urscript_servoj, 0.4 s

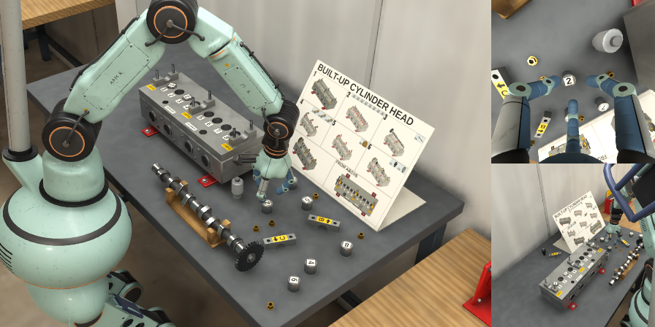R joints 39 29 107 19 45 -82, 358 -256 891, 1 18 -98, 87 47 9, 46, tips 0 -31 147, 27 16 147, -26 15 147. Torso joints 265. Base. Camera -476 -1208 1988, 49 61 -62, 79 -62 1
servoj([0.6755, 0.5047, 1.8747, 0.3401, 0.7792, -1.4380])
rq_move(173)
set_thumb([0.000, -0.031, 0.147])
set_index([0.027, 0.016, 0.147])
set_middle([-0.026, 0.015, 0.147])
set_torso([0.265])
set_base([0.000, 0.000, 0.0000])

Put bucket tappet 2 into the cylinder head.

servoj([0.6001, 0.4676, 1.9610, 0.1513, 0.5912, -1.2480])
set_thumb([0.000, -0.032, 0.147])
set_index([0.028, 0.016, 0.147])
set_base([0.000, 0.000, -0.0001])
